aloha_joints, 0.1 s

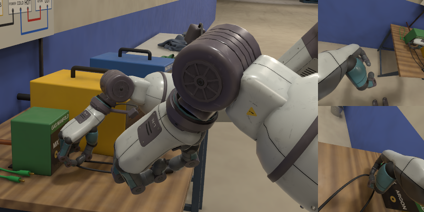R joints 38 26 -24 88 35 -66 -20, 772 -223 867, 13 -16 -98, 80 60 1, 0, tips 25 48 135, 28 66 136, 8 56 78. L joints 23 53 0 116 77 -88 50, 542 319 1088, -28 -61 -74, -91 -7 40, 13, tips 24 -35 133, 26 -82 135, 9 -55 93. Torso joints 559. Base. Camera 567 975 1382, -2 -96 -27, -100 1 5
[0.394, 0.924, -0.003, 2.029, 1.350, -1.542, 0.879, 0.11, 0.024, -0.035, 0.133, 0.026, -0.082, 0.135, 0.009, -0.055, 0.093, 0.662, 0.458, -0.418, 1.532, 0.613, -1.147, -0.345, 0.00, 0.025, 0.048, 0.135, 0.028, 0.066, 0.136, 0.008, 0.056, 0.078, 0.559, 0.000, 0.000, 0.000]

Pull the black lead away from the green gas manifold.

[0.393, 0.924, -0.003, 2.029, 1.350, -1.542, 0.878, 0.11, 0.024, -0.035, 0.133, 0.026, -0.082, 0.136, 0.009, -0.055, 0.093, 0.680, 0.473, -0.408, 1.586, 0.622, -1.213, -0.312, 0.00, 0.028, 0.070, 0.120, 0.032, 0.046, 0.122, 0.008, 0.055, 0.078, 0.559, 0.000, 0.000, 0.000]
